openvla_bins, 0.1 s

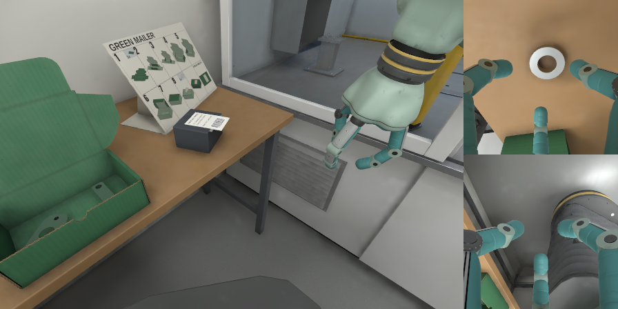R 194 0 379, -9 68 73, 7 74 -67, 44, tips 0 -30 146, 26 15 147, -26 15 146. L -583 196 280, 1 78 63, -91 -26 34, 71, tips 0 44 146, 37 -21 147, -38 -22 146. Base. Camera 405, 0 -78 -62

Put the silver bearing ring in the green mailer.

128 128 128 128 128 128 78 128 128 128 128 128 128 128 128 128 128 128 128 128 128 128 128 128 128 128 128 128 128 128 128 128 128 128 128
